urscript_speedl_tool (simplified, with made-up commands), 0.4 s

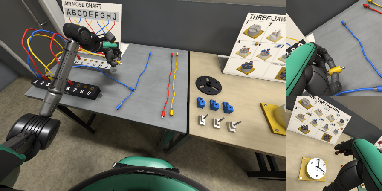R 519 51 127, 0 100 1, 58 -1 82, 96, tips 15 -12 123, 21 106 124, 4 106 125, -13 107 122, -28 104 102. L -131 355 445, 18 98 -4, -29 1 -96, 1, tips 18 -34 106, 19 -57 108, 7 -44 66, -9 -40 59, -21 -40 53. Base. Head 5 48. Camera 473, -1 82 58, 100 1 0

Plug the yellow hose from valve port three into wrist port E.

right: speedl(in_tool([0.000, 0.000, 0.000, 0.00, 0.00, 0.00]), a=5)
right: rq_move(0)
right: set_thumb([0.000, 0.000, 0.000])
right: set_index([0.000, 0.000, 0.000])
right: set_middle([0.000, 0.000, 0.000])
right: set_ring([0.000, 0.000, 0.000])
right: set_little([0.000, 0.000, 0.000])
left: speedl(in_tool([-0.202, -0.032, -0.109, 0.02, -0.94, 0.25]), a=5)
left: rq_move(255)
left: set_thumb([-0.002, 0.013, 0.010])
left: set_index([-0.001, -0.010, 0.010])
left: set_middle([0.000, -0.003, -0.005])
left: set_ring([-0.002, -0.001, -0.001])
left: set_little([0.000, -0.001, -0.003])
set_base([0.000, 0.000, 0.000])
set_head([0.00, 0.00])
